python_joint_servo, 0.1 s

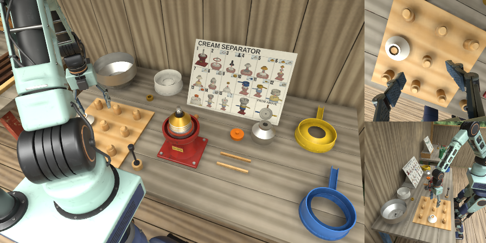R joints -37 44 4 105 -5 32 6, 400 311 129, -1 0 -100, 62 -78 0, 94. Torso joints 408. Base. Camera -133 -340 815, 61 30 -73, 37 -92 -7
arm.servo_j([-0.639, 0.761, 0.076, 1.827, -0.093, 0.566, 0.098])
arm.gripper.move(0.094)
torso.move(0.408)
base.move(0.000, 0.000, 0.000)

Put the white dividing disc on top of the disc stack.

arm.servo_j([-0.720, 0.855, 0.072, 1.694, -0.087, 0.597, 0.163])
